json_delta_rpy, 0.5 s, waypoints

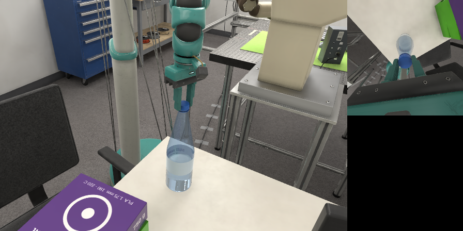R 0 -762 338, -1 -1 -100, -91 -41 2, 33. Camera -199 -1419 746, 21 81 -55, 97 -23 3

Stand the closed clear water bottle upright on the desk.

{"arm": {"position": {"x": -8.4, "y": 15.3, "z": -1.1}, "rotation": {"roll": 0.3, "pitch": -0.5, "yaw": -0.1}, "grip": 0.21}}
